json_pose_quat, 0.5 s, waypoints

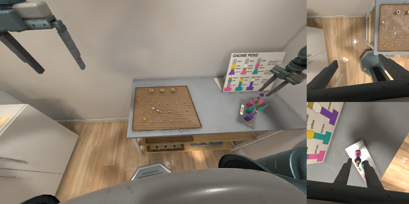R 450 -807 979, 0 0 -100, -99 -14 0, 38. L 504 249 1249, 0 0 -100, 0 -100 0, 128. Base. Camera 129 -16 1458, 61 -11 -79, -18 -98 0
{"right": {"position": [0.450, -0.807, 0.979], "rotation": [0.000, -0.755, 0.655, 0.003], "gripper": 0.038}, "left": {"position": [0.504, 0.249, 1.249], "rotation": [0.001, -1.000, 0.000, 0.001], "gripper": 0.128}, "base": [0.000, 0.000, 0.000]}

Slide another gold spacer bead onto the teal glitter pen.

{"right": {"position": [0.535, -0.643, 0.968], "rotation": [0.000, -0.811, 0.585, 0.003]}, "left": {"rotation": [0.000, -1.000, 0.000, 0.001]}}
